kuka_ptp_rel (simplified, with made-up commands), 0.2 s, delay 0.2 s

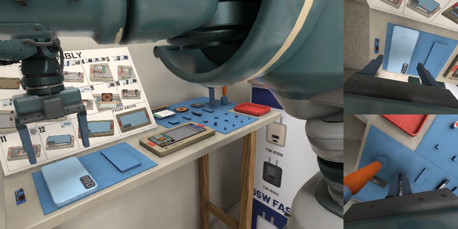R joints 73 46 -81 88 -101 89 -2, 502 -261 23, -3 -3 -100, -69 73 0, 8. L joints 86 79 -92 122 -94 86 43, 362 341 74, 0 0 -100, 1 -100 0, 92. Torso joints 381. Base. Camera -116 395 271, 77 -56 -31, -60 -80 -6

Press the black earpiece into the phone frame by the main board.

R: PTP_REL {A1 0.64, A2 -0.27, A3 0.31, A4 1.02, A5 0.41, A6 1.01, A7 1.19}
R: GRIP(5.4)
